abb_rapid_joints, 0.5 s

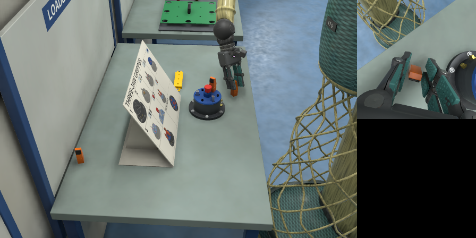R joints 110 64 21 130 93 31 -68, 394 -277 59, -18 40 -90, 91 40 -1, 31. Torso joints 831. Base. Camera 821 990 944, -11 -77 -63, -99 15 0
MoveAbsJ [109.7,63.9,21.4,129.8,93.2,31.3,-67.9], vmax, fine, tool0;
g_MoveTo 31.0;
Set_torso [831.2];
Set_base [0.0,0.0,0.0];

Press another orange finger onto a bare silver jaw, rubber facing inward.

MoveAbsJ [112.7,65.2,20.8,131.2,93.9,33.3,-67.4], vmax, fine, tool0;
g_MoveTo 0.3;
Set_base [-0.1,0.0,0.0];
